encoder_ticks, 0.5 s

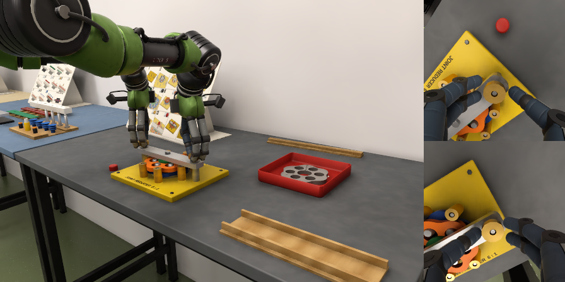R joints -8 16 69 32 -68 114, 574 -105 936, -4 -8 -100, -40 -91 8, 30, tips 0 -26 145, 12 20 146, -12 22 146. L joints -20 17 68 -32 -68 -114, 574 94 935, -7 -5 -100, 77 63 -9, 35, tips 0 28 145, 12 -24 147, -12 -24 147. Torso joints 843. Base. Camera 16 -675 1202, 71 65 -29, 67 -74 -4
1955,2229,2830,2413,1275,3342,30,0,-26,145,12,20,146,-12,22,146,1826,2238,2818,1682,1276,755,35,0,28,145,12,-24,147,-12,-24,147,843,0,0,2048

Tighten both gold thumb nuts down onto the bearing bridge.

1946,2378,2604,2340,876,2572,34,0,-27,145,12,25,146,-12,25,146,1834,2389,2584,1758,881,1525,37,0,27,145,12,-26,147,-12,-26,147,843,0,0,2048
